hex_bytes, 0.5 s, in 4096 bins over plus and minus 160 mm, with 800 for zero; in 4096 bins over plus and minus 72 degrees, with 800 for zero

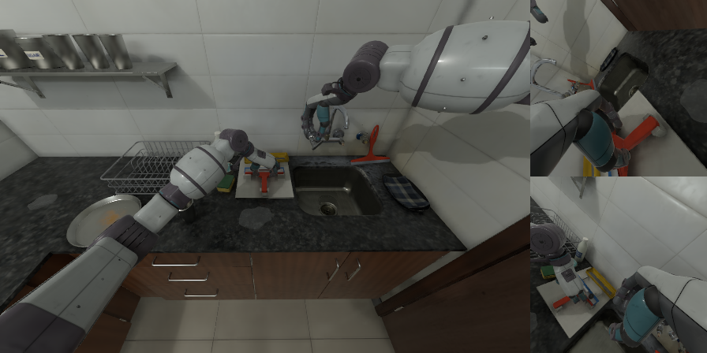R 176 310 581, 0 100 0, -36 0 93, 38, tips 21 29 153, 34 87 154, 9 87 154. L -3 555 636, -1 94 34, -100 0 -2, 45, tips 22 -26 153, 30 -90 155, 6 -91 155. Base. Head 0 42. Camera 645, 0 67 74, 100 0 0

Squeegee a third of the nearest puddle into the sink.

800800800800800800AE480080080080080080080080080087B8259898057FF80D9A8800800800800800800800800800800800800800800
